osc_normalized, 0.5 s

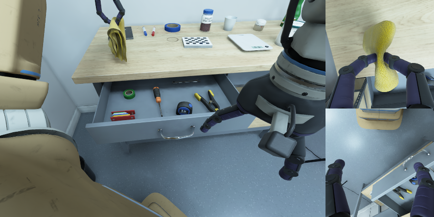R 284 12 258, 0 0 -100, 0 100 0, 126, tips 0 -74 146, 0 74 147. L 475 602 322, 23 20 -95, 63 -78 -1, 5, tips 0 12 144, 0 -10 143. Camera 98 52 496, 53 42 -74, 62 -79 0

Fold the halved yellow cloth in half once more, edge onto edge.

[0.000, 0.000, 0.000, 0.000, 0.000, 0.000, -1.00, 0.000, 0.000, 0.000, 0.000, 0.000, 0.000, 0.000, 0.000, 0.000, 0.000, 0.000, 0.000, 1.00, 0.000, 0.000, 0.000, 0.000, 0.000, 0.000]
